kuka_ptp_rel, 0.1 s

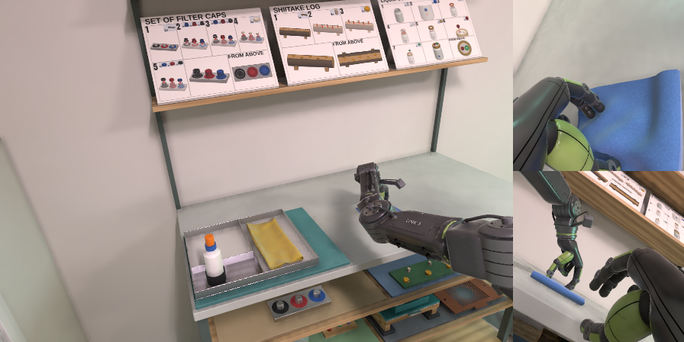R joints -9 27 -58 125 -88 -55 89, 361 -49 39, 86 12 -49, 49 3 87, 35, tips 14 22 124, 24 72 125, 6 72 126, -10 40 66, -21 39 60. L joints 69 6 -61 45 73 -58 -28, 644 -5 16, 1 -1 -100, -56 83 -1, 59, tips 15 -10 124, 24 -84 126, 6 -84 125, -10 -41 63, -22 -40 57. Torso joints 409. Base. Camera -248 731 699, 88 -26 -41, -32 -94 -9

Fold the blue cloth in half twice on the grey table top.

R: GRIP(35.3)
L: PTP_REL {A1 -0.46, A2 0.81, A3 -0.19, A4 1.99, A5 -0.51, A6 -0.12, A7 1.25}
L: GRIP(58.2)
